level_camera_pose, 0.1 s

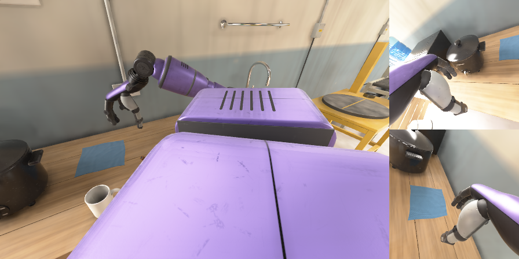R -356 446 725, 0 100 0, -96 0 28, 122, tips 27 2 218, 41 148 219, 11 152 219, -17 71 116, -37 68 104. L -569 391 176, 1 100 3, 90 0 -44, 122, tips 27 -2 218, 41 -148 219, 11 -152 219, -17 -71 116, -37 -68 105. Camera 1455, 1 56 83, 100 -1 0
R411612431500600500404500528122t500500500i500500500m500500500r500500500l500500500 L358598294501600503590500456122t500500500i500500500m500500500r500500500l500500500

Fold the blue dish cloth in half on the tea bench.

R411612431500600500404500528102t500511500i500488500m500488500r499500500 L366598302503600504586500449102t500489500i500512500m500512500r499500500
